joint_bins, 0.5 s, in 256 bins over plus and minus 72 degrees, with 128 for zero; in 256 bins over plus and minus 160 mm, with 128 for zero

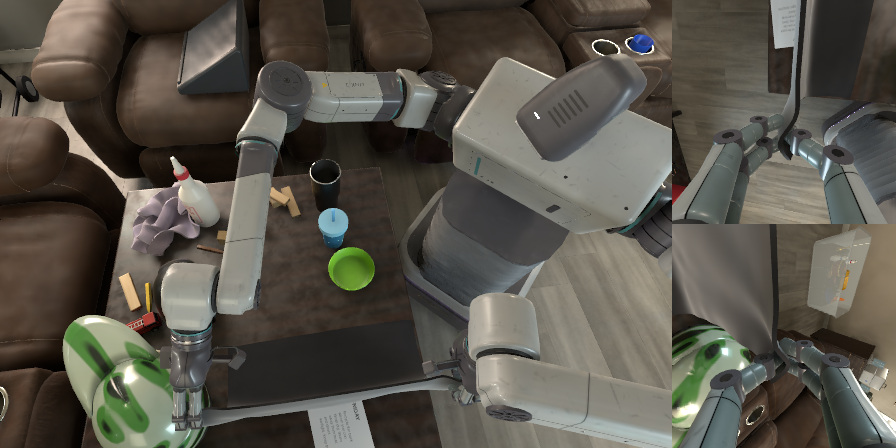R joints -39 140 65 80 102 -37 -6, 943 -232 361, 62 36 -70, 46 55 70, 0, tips 0 -7 146, 12 3 146, -12 5 147. L joints 141 32 -97 96 -80 96 -71, 618 89 360, 10 12 -99, -69 -70 -15, 0, tips 0 5 146, 12 -8 147, -12 -1 145. Torso joints 20. Camera 810 -32 1060, -38 -30 -87, -62 79 0

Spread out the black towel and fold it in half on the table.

100 130 137 120 129 168 116 0 128 128 128 128 128 128 128 128 128 121 130 117 132 108 118 130 0 128 128 128 128 128 128 128 128 128 127
